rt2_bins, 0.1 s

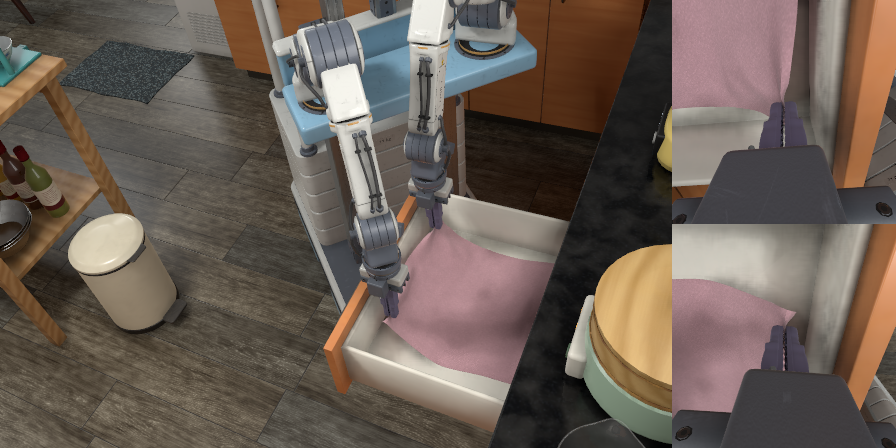R 718 -230 789, 1 0 -100, -71 -70 -1, 2. L 548 -62 790, -6 6 -100, -70 -71 0, 2. Camera 1457 -400 1889, -67 9 -74, 31 94 -16

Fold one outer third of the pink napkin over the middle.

0 126 126 136 128 128 128 250 126 126 136 128 128 128 251
